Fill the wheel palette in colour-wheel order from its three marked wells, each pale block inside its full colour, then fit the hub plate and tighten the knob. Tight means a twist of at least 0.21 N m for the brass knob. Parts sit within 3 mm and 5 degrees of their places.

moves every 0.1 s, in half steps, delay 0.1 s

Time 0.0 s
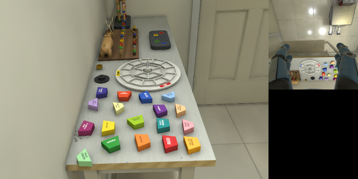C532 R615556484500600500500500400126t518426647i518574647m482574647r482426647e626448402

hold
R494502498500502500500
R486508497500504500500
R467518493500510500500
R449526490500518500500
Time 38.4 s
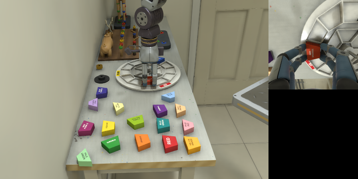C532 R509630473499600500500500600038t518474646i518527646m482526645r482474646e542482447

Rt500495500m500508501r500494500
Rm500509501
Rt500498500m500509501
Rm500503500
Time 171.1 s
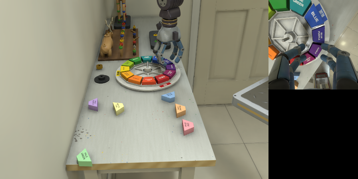C532 R530622493500600500591500542043t519471647i518529647m482529646r482471646e558475457

R504498397500520500500
R504500397500520500500
R502500398498522500500
R504504399498522500500
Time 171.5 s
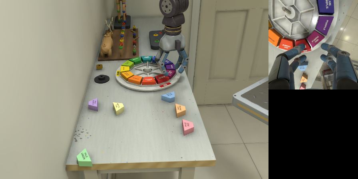C532 R531622471499600501596500529043t519471647i518529647m482529646r482471646e554470447

R504502399500520500500
R504500397500520500500
R502500400498520500500
R504500399498520500500
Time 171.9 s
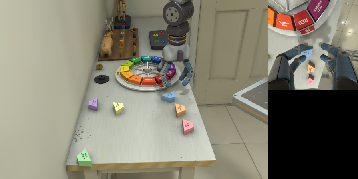C532 R532622450499600501599500514043t519471647i518529647m482529646r482471646e549467436

R504500407500520500500
R505500417500518500500
R505506437500512498500
R501516458500508498500
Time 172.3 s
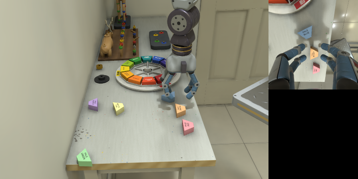C532 R533622432499600500600501500043t519471647i518529647m482529646r482471646e543466425

R498524480
R497522492
R498516500
hold
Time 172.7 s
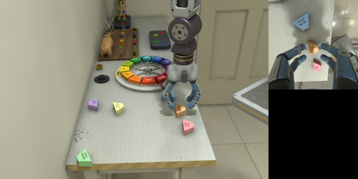C532 R533626428500600500600500498043t519471647i518529647m482529646r482471646e539470424

hold
R500500500
hold
hold
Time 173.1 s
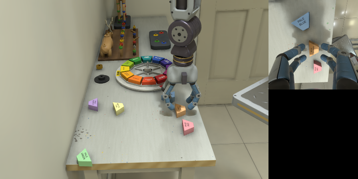C532 R533627428500600500600500498043t519471647i518529647m482529646r482471646e539470425

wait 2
R500504500
R498508498
R498512498498502500500
R500516498
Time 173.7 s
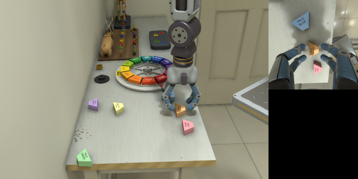C532 R533628428500600500600500498043t519471647i518529647m482529646r482471646e538471425

R502520500
R500518500
R500514500
R500510500
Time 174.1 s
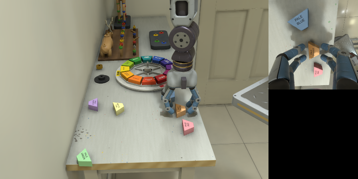C532 R533632427500600500600500497043t519471647i518529647m482529646r482471646e536475426

hold
hold
hold
Rt500504500i500497500m500497500r500503500
Rt500507500i500493500m500493500r500506500
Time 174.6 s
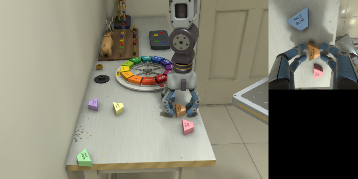C532 R533633427500600499600500497041t519471647i518529647m482529646r482471646e535476427

Rt500505500i500490500m500490500r500509500
Rt500506500i500495500m500495500r500504500
Rt500505500i500495500m500495500r500504500
Rt500503499i500497499m500497499
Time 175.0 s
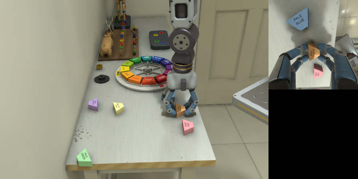C532 R533633427500600499600500497026t519479647i518521647m482521646r482478646e535476427

Rt500505498i500491498m500491498r500509498
Rt500508497i500487496m500488496r500512496
Rt500506498i500491497m500492497r500509497
Rm500494498
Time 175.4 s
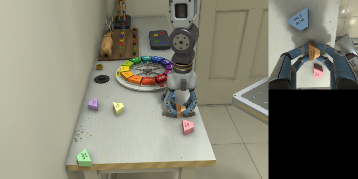C532 R533633427500600499600500497018t519482646i518516646m482515645r482482646e535476427

Rt500505499i500493498r500508498
Ri500493498
Rm500494499
hold
Rt500503499i500494498m500496499r500505499
